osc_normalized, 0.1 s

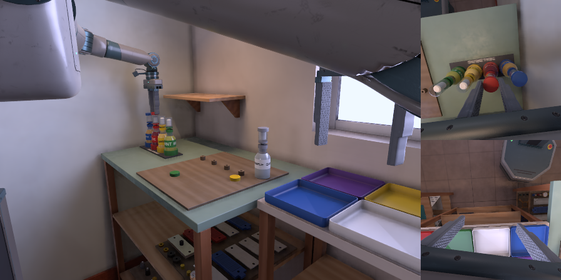R 541 -324 252, 0 0 -100, 0 100 0, 128. L 463 765 207, 0 0 -100, -21 98 0, 38. Base. Camera 133 -619 374, 41 88 -23, 90 -43 -3

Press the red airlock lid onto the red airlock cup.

[0.000, 0.000, 0.000, 0.000, 0.000, 0.000, -1.00, -0.003, 0.000, -0.004, 0.000, 0.000, 0.000, 0.45, 0.000, 0.000, 0.000]
